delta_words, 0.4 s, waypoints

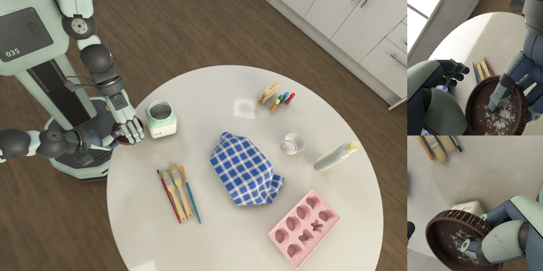R -150 660 311, 83 0 56, 1 100 -1, 0, tips 13 31 105, 18 42 105, 3 42 104, -11 40 103. L -152 622 315, 1 100 0, -57 0 82, 81, tips 13 23 96, 18 -101 97, 3 -102 98, -11 -102 95. Camera 833, 11 90 43, 99 -12 0

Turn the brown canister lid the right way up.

R left 1 up 1 tipnear 21 tipright 14t502518492i498489496m500498499r501497499 L left 10 up 31 away 16t500500500i500500500m500500500r500500500
